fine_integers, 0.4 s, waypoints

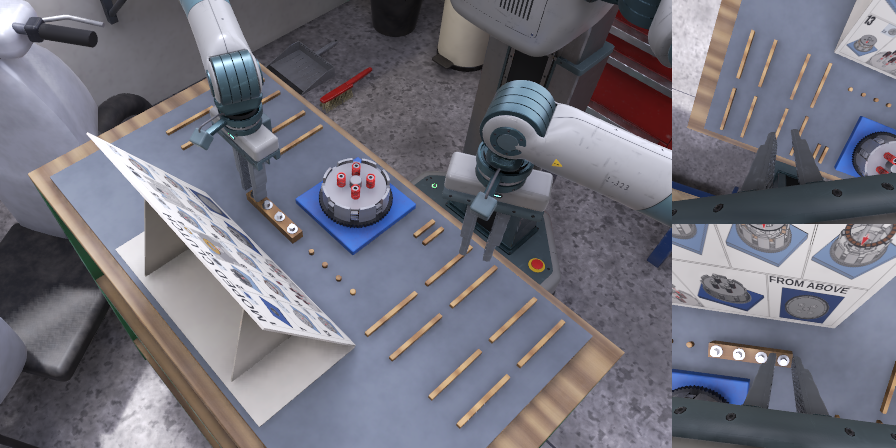R 618 -107 49, 0 -1 -100, 0 -100 1, 26. L 487 288 160, 0 0 -100, 50 -87 0, 24. Camera 976 531 909, -39 -45 -81, -75 66 -1
61769,-10671,4930,31348,-28,-27,2559,48741,28811,16041,-30336,-8121,-7,2359

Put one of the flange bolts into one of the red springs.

61682,-10662,4752,31405,-56,42,0,48736,28841,16045,-30340,-8121,-8,2359
